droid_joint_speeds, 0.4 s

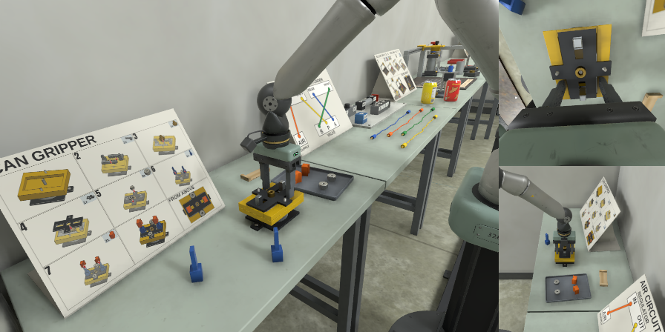R joints 54 33 -8 103 6 44 115, 296 -449 869, 0 0 -100, 0 -100 0, 66. Torso joints 478. Camera 804 -42 1229, -65 -64 -41, -67 73 -8

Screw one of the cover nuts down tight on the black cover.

[0.17, -0.22, 0.13, 0.05, -0.13, 0.16, -0.71, 0.40, 0.000]
